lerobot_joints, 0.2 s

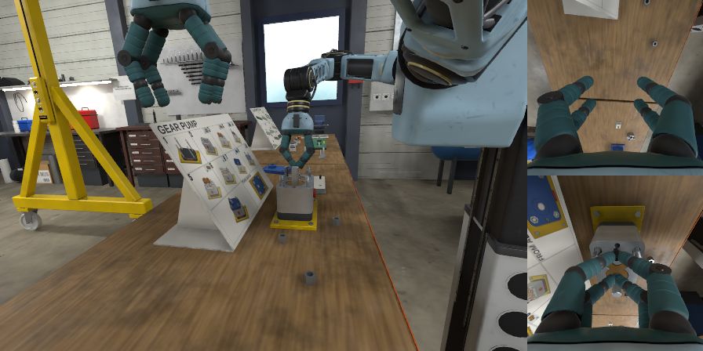R joints 102 31 -104 121 -83 65 75, 352 -5 132, -2 23 -97, -98 -21 -3, 2, tips 19 -7 131, 19 11 131, -19 6 130, -19 -5 130. L joints 121 81 -92 110 -75 114 -131, 380 377 309, 0 0 -100, -96 -27 0, 57, tips 18 37 131, 19 -36 131, -19 -37 131, -19 37 131. Torso joints 754. Base. Camera 149 643 294, 41 -87 -27, -91 -41 -5
{"right_j1.pos": 102.1, "right_j2.pos": 31.1, "right_j3.pos": -104.1, "right_j4.pos": 120.9, "right_j5.pos": -83.2, "right_j6.pos": 64.7, "right_j7.pos": 75.1, "right_grip.pos": 2, "right_thumb_x.pos": 18.6, "right_thumb_y.pos": -6.9, "right_thumb_z.pos": 130.8, "right_index_x.pos": 18.6, "right_index_y.pos": 11.3, "right_index_z.pos": 130.9, "right_middle_x.pos": -18.6, "right_middle_y.pos": 5.5, "right_middle_z.pos": 130.2, "right_ring_x.pos": -18.6, "right_ring_y.pos": -5.4, "right_ring_z.pos": 130.1, "left_j1.pos": 120.7, "left_j2.pos": 80.5, "left_j3.pos": -92.1, "left_j4.pos": 110.5, "left_j5.pos": -74.6, "left_j6.pos": 114.5, "left_j7.pos": -131.1, "left_grip.pos": 51, "left_thumb_x.pos": 18.3, "left_thumb_y.pos": 36.8, "left_thumb_z.pos": 130.8, "left_index_x.pos": 18.6, "left_index_y.pos": -36.5, "left_index_z.pos": 131.1, "left_middle_x.pos": -18.6, "left_middle_y.pos": -36.7, "left_middle_z.pos": 131.3, "left_ring_x.pos": -18.6, "left_ring_y.pos": 36.5, "left_ring_z.pos": 131.2, "t1.pos": 754.3, "forward.pos": 0.0, "left.pos": 0.0, "turn_left.pos": 0.0}

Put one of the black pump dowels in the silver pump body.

{"right_j1.pos": 101.9, "right_j2.pos": 31.8, "right_j3.pos": -104.3, "right_j4.pos": 121.7, "right_j5.pos": -84.0, "right_j6.pos": 64.0, "right_j7.pos": 75.4, "right_grip.pos": 0, "right_thumb_x.pos": 18.6, "right_thumb_y.pos": 3.3, "right_thumb_z.pos": 126.2, "right_index_x.pos": 18.6, "right_index_y.pos": -6.5, "right_index_z.pos": 122.9, "right_middle_x.pos": -18.6, "right_middle_y.pos": -8.2, "right_middle_z.pos": 122.7, "right_ring_x.pos": -18.6, "right_ring_y.pos": 8.2, "right_ring_z.pos": 122.5, "left_j1.pos": 120.7, "left_j2.pos": 80.6, "left_j3.pos": -92.1, "left_j4.pos": 110.4, "left_j5.pos": -74.7, "left_j6.pos": 114.4, "left_j7.pos": -131.1, "left_grip.pos": 52, "left_thumb_x.pos": 18.3, "left_thumb_y.pos": 37.3, "left_thumb_z.pos": 130.8, "left_index_x.pos": 18.6, "left_index_y.pos": -36.6, "left_index_z.pos": 131.1, "left_middle_x.pos": -18.6, "left_middle_y.pos": -36.7, "left_middle_z.pos": 131.3, "left_ring_x.pos": -18.6, "left_ring_y.pos": 36.7, "left_ring_z.pos": 131.2, "t1.pos": 754.4, "forward.pos": -0.1, "left.pos": -0.1, "turn_left.pos": 0.0}
